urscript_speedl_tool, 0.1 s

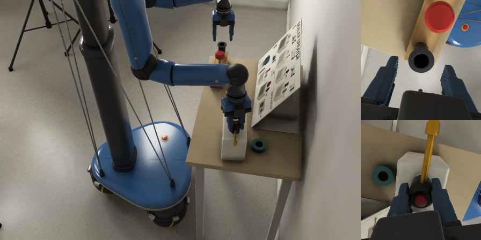R 158 1150 963, 3 99 -14, -97 0 -22, 30. L 148 1170 1500, 0 99 -14, -100 0 2, 62. Base. Camera 1326, -3 76 66, 100 4 0

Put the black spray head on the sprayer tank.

speedl(in_tool([-0.004, 0.000, 0.024, 0.00, 0.00, 0.00]), a=5) # right
rq_move(251) # right
speedl(in_tool([0.000, 0.000, 0.000, 0.00, 0.00, 0.00]), a=5) # left
rq_move(86) # left
set_base([0.000, 0.000, 0.00])
